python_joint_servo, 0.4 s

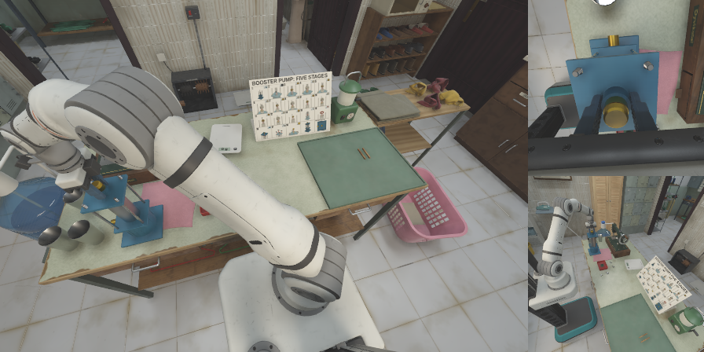R joints -52 39 78 0 63 -36, 451 494 277, 0 0 -100, 100 -4 0, 36. Torso joints 580. Base. Camera -6 129 801, 56 -17 -81, -30 -96 0
arm.servo_j([-0.902, 0.687, 1.357, -0.001, 1.099, -0.630])
arm.gripper.move(0.036)
torso.move(0.580)
base.move(0.000, 0.000, 0.000)

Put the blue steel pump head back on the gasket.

arm.servo_j([-0.902, 0.691, 1.362, -0.001, 1.090, -0.631])
arm.gripper.move(0.052)
